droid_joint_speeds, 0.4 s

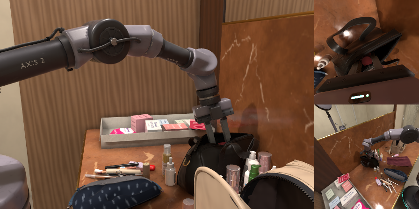R joints -24 68 41 -35 73 106, 680 226 118, 24 -14 -96, 96 -8 25, 33. Torso joints 120. Camera 325 -524 443, 19 95 -23, 98 -20 0

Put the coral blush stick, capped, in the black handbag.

[0.02, -0.02, 0.03, 0.02, -0.03, 0.63, 0.79, 0.000]
